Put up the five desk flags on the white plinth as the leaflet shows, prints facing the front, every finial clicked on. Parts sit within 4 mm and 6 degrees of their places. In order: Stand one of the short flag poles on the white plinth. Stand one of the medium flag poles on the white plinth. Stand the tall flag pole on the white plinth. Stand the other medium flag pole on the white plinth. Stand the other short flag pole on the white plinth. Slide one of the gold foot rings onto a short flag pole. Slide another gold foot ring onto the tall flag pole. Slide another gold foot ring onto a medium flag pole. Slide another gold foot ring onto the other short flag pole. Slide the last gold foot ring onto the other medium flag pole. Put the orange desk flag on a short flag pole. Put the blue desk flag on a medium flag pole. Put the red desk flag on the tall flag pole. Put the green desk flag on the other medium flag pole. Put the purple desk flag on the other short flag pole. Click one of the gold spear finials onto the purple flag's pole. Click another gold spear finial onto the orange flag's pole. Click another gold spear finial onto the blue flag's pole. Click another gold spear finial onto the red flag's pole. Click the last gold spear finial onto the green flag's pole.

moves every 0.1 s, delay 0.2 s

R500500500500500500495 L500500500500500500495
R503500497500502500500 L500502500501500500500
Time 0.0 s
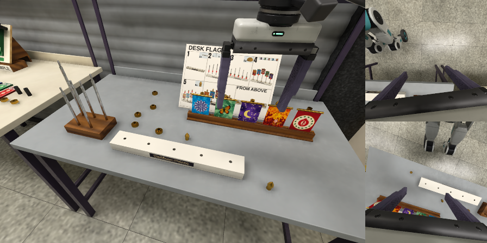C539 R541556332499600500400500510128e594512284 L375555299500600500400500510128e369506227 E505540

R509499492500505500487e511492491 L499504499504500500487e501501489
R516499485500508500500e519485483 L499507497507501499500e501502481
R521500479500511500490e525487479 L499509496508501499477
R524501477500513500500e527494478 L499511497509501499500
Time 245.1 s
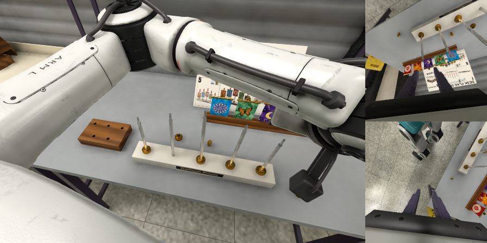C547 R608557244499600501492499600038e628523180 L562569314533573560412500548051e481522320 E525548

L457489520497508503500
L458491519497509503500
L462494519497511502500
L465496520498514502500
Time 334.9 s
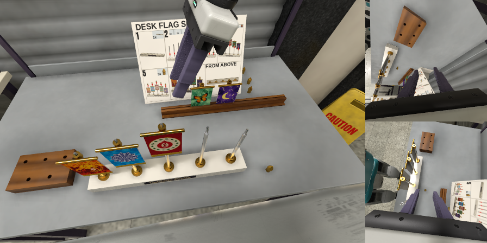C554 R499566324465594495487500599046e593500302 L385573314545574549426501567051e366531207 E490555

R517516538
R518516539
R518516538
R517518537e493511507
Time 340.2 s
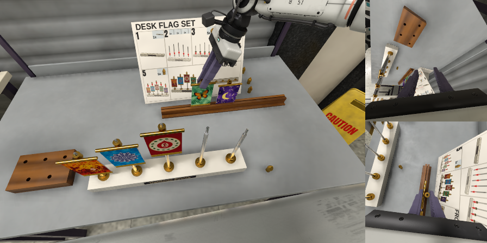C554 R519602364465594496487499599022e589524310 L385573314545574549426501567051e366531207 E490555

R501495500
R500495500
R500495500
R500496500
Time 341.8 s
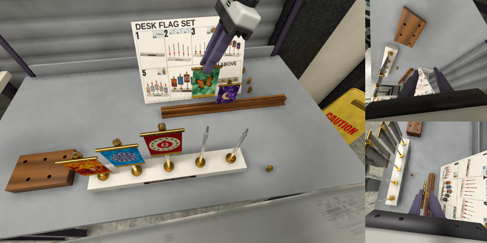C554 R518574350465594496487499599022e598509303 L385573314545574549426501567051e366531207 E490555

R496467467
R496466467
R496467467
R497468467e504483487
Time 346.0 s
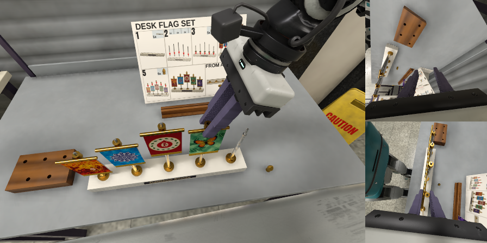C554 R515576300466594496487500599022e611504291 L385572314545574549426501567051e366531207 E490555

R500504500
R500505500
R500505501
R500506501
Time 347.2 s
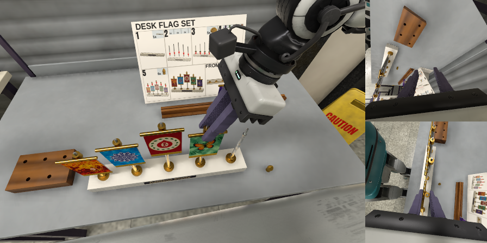C554 R514581301465594496487500599022e611506293 L385572314545574549426501567051e366531207 E490555

hold
hold
R500500499500500500532
hold
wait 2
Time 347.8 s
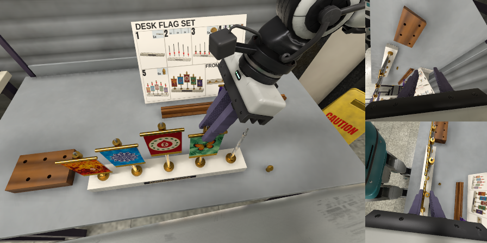C554 R515581301466594496487500599022e611506293 L385572314545574549426501567051e366531207 E490555

hold
hold
R500499500
R500494500
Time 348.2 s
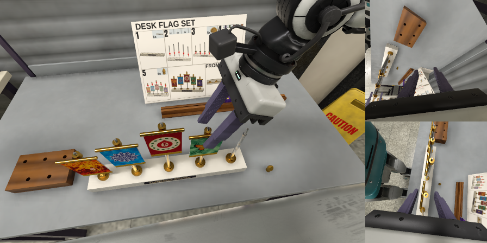C554 R515581301466594496487500599054e611506293 L385572314545574549426501567051e366531207 E490555

R500486499
R501477499
R501475500
R500484500
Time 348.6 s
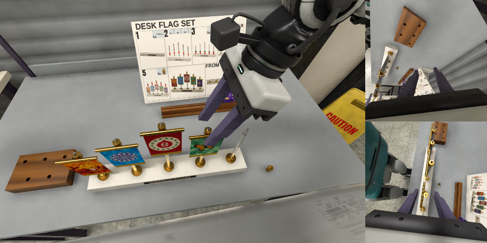C554 R515577300465594496487500599054e611505292 L385572314545574549426501567051e366531207 E490555

hold
hold
R501500504500500500492
R504500521
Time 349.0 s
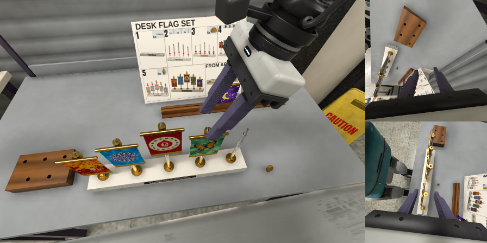C554 R515571300465594496487500599054e612503290 L385572314545574549426501567051e366531207 E490555

R507501540e498505504
R511502547e498506505
R514503546e498507505
R518507544
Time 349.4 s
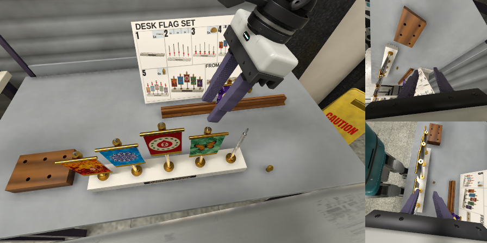C554 R517571312465594495487500599046e611505291 L385572314545574549426501567051e366531207 E490555

R522511543
R524512543
R526512543
R525511544
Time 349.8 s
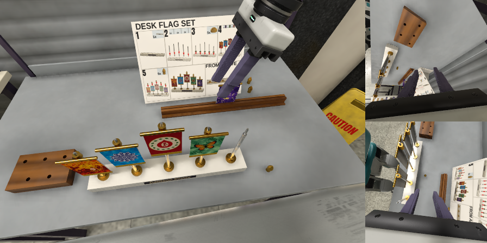C554 R526574332465594495487500599046e611509293 L385572314545574549426501567051e366531207 E490555

R524510544
R523510543e488504511
R522512541
R518520538
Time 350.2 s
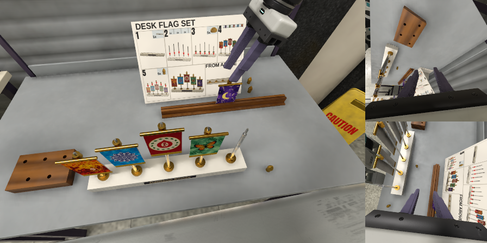C554 R537579351465594495487500599046e610514297 L385572314545574549426501567051e366531207 E490555

R513529533
R507531520
R502528507
R499520501
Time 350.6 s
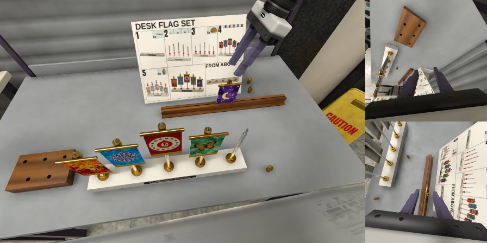C554 R545589366465594495487501599046e603519303 L385572314545574549426501567051e366531207 E490555

R498512499
R498506499
hold
hold
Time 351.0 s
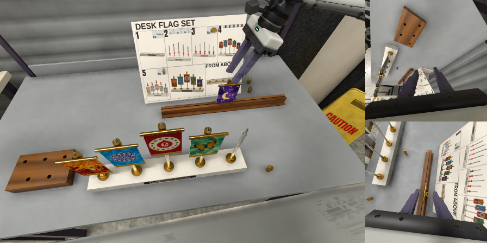C554 R544597367465594496487500599046e602523304 L385572314545574549426501567051e366531207 E490555

R500506501
R499512502
R499515501
R499515500
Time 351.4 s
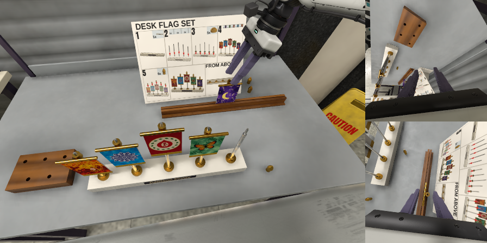C554 R544599367466594496487500599046e602524304 L385572314545574549426501567051e366531207 E490555

R499512500
R500510500
R500507500
R500504500
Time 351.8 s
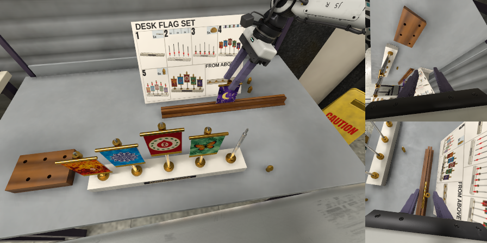C554 R544605367465594496487500599046e601526305 L385572314545574549426501567051e366531207 E490555

R500502499
hold
hold
hold
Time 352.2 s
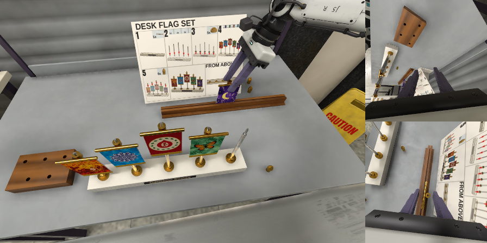C554 R544607367465594496487500599046e601527305 L385572314545574549426501567051e366531207 E490555

R500500500500500500460
R500500500500500500460
R500500500500500500460
hold
hold
R500500500500500500475
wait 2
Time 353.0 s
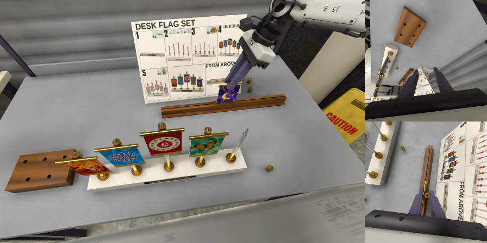C554 R544607367465594496487500599022e601527305 L385572314545574549426501567051e366531207 E490555

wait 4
R499499500
R499497501
R500495500
R500494500
R500494500
R500494500
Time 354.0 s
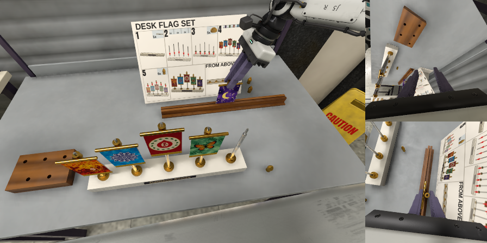C554 R544606367465594496487500599022e601527305 L385572314545574549426501567051e366531207 E490555

R500494500
R500494501e498494501
R500495501
R499495501
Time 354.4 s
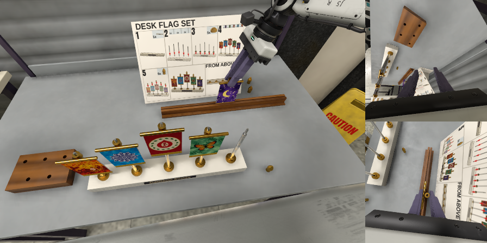C554 R544603367465594496487500599022e601526305 L385572314545574549426501567051e366531207 E490555

R500494501
R500493500
R500494500
R500495500
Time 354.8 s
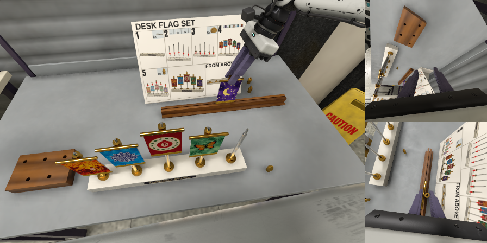C554 R544601367466594495487500599022e600524305 L385572314545574549426501567051e366531207 E490555

R500494500
hold
R500498500
hold
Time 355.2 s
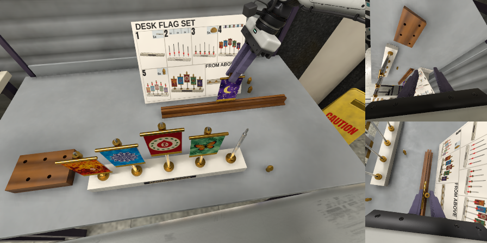C554 R544598367465594496487500599022e601523305 L385572314545574549426501567051e366531207 E490555

hold
R500493500
R500485498
R498475487
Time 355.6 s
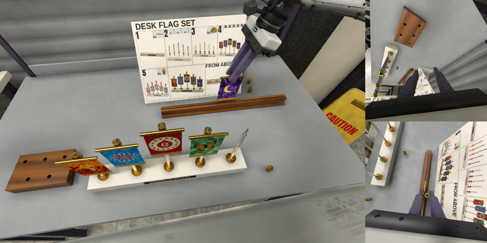C554 R544597367466594496487500599022e601523304 L385572314545574549426501567051e366531207 E490555

R496467476
R496464469
R497464465
R498466464e517484481
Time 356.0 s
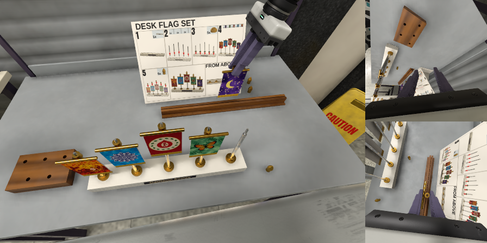C554 R542585360466594497487499599022e605518301 L385572314545574549426501567051e366531207 E490555

R498467462
R497468462
R497468462
R497468462
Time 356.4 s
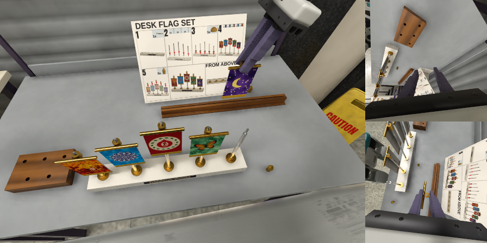C554 R541569344466594497487498599022e614511292 L385572314545574549426501567051e366531207 E490555

R498468461
R499472460
R499478459e510494484
R500485456e512497483
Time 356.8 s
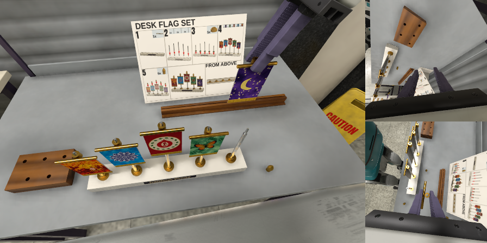C554 R540556327466594497487499599022e620508284 L385572314545574549426501567051e366531207 E490555

R501492454e513503482
R503498459
R504505468
R503519480
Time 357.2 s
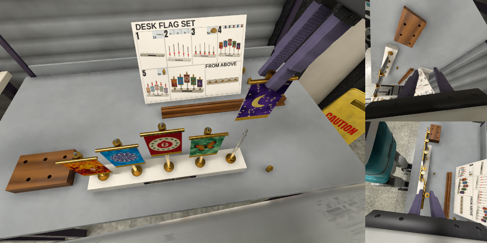C554 R540551308466594497487498599022e625508276 L385573314545574549426501567051e366531207 E490555

R501534490
R498545498
R497550503
R497544507e500508503
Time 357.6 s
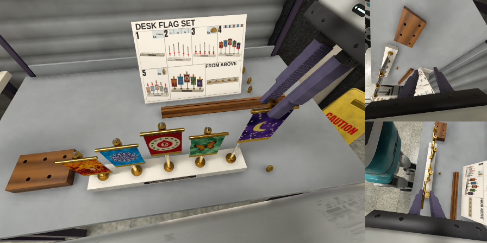C554 R541561300466594496487500599022e630514271 L385572314545574549426501567051e366531207 E490555

R497535508
R497525507
R497518505
R499509503
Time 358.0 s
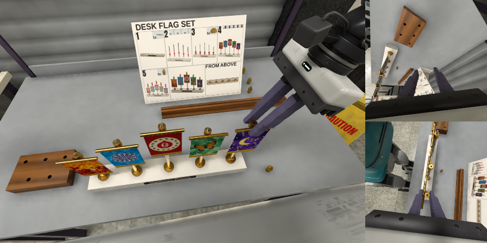C554 R540580303466594495487500599022e630519273 L385573314545574549426501567051e366531207 E490555

R500502501500500500500
hold
hold
R500500501
R501500501
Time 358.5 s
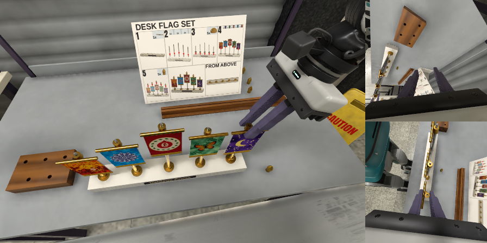C554 R539583304466594496487500599022e630520274 L385573314545574549426501567051e366531207 E490555

R502500501
hold
hold
R500502500
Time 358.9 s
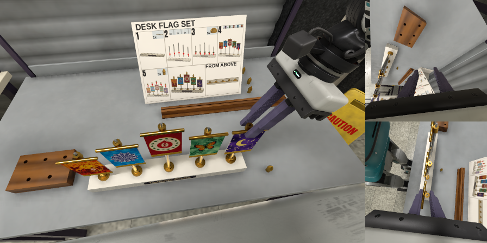C554 R540584304466594496487500599022e630520274 L385573314545574549426501567051e366531207 E490555

R500503500
hold
R501502500
R500503500
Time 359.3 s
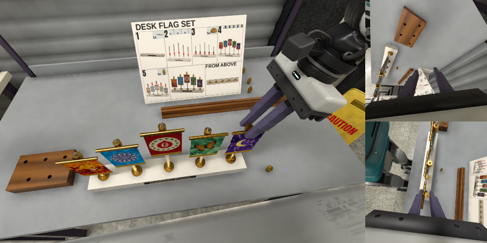C554 R540584304466594496487500599022e630520274 L385573314545574549426501567051e366531207 E490555

R500504500
R500504500
R500504499
R499505498
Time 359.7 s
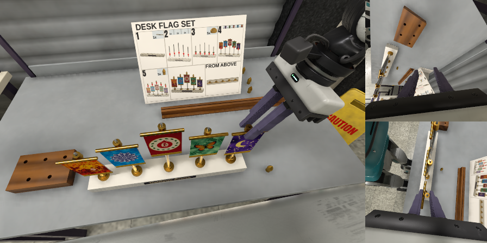C554 R540586304466594496487500599022e630521274 L385573314545574549426501567051e366531207 E490555

R499505498
R498505499
R498505499
R499505499
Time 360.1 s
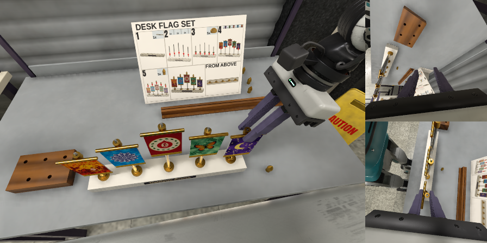C554 R539588304466594496487500599022e630521274 L385573314545574549426501567051e366531207 E490555

R500504499
R500503500
R501503500
R501503500
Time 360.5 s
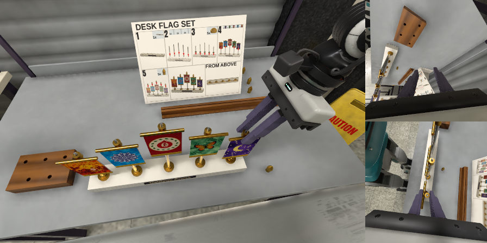C554 R539590303466594496487500599022e630522274 L385573314545574549426501567051e366531207 E490555

R500500500
R500500500
hold
hold
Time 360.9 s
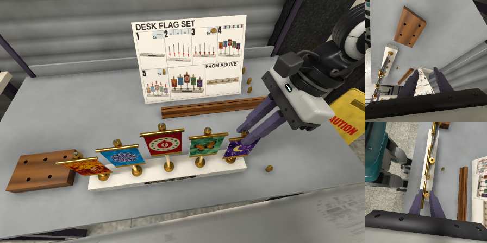C554 R539590303465594496487500599022e630522274 L385573314545574549426501567051e366531207 E490555

hold
hold
R500500500500500500532
hold
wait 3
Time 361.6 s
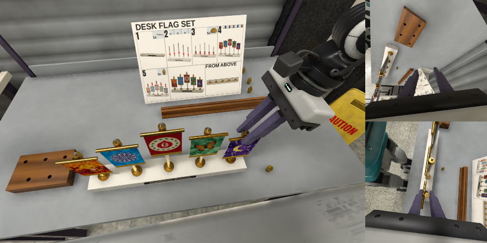C554 R539590303466594496487500599027e630522274 L385573314545574549426501567051e366531207 E490555

hold
hold
R500495500
R500489500
R500480500
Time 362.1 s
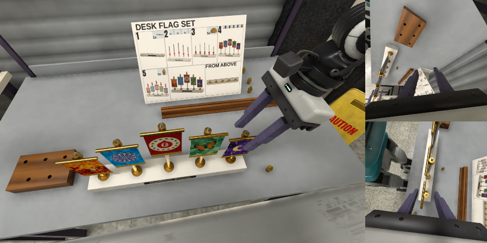C554 R539590303466594496487500599054e630522274 L385573314545574549426501567051e366531207 E490555

R500473500
R500480500
R500493500
R500499500
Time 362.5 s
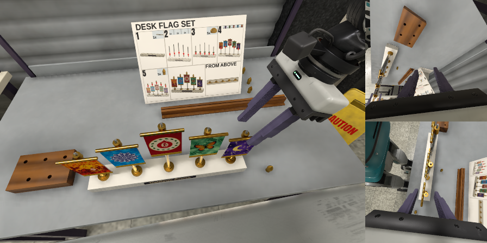C554 R539582304465594496487500599054e630520274 L385573314545574549426501567051e366531207 E490555

hold
R501500500500500500487
R516499499500497502500
R534498498499494506500
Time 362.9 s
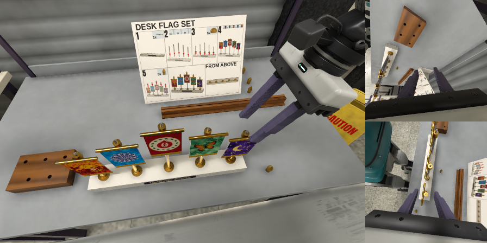C554 R539580303466594496487500599054e630519274 L385573314545574549426501567051e366531207 E490555

R544501496498492508500
R544507495497491509500
R537515494497490510500
R531522493496489510500
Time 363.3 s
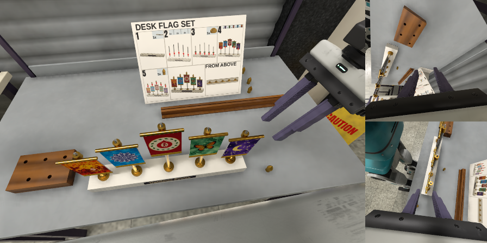C554 R554580302457590491478499597041e636528260 L385573314545574549426501567051e366531207 E490555

R527528493495489510500
R525532493496490510500
R517537495497493508500
R508542498498496504500
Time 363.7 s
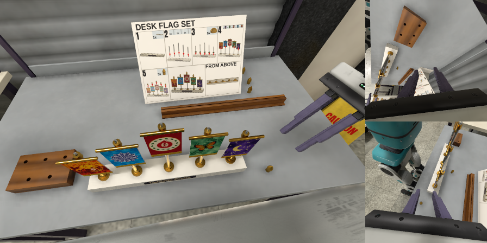C554 R568590299445580477462500593041e639535248 L385573314545574549426501567051e366531207 E490555

R502545500500498501500
R501546501501499500500
R501540500
R501532500
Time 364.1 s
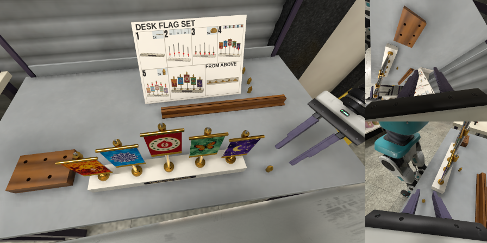C554 R571609298441576472457500590041e638534250 L385573314545574549426501567051e366531207 E490555

R501522500
R500514500
R500507500
hold
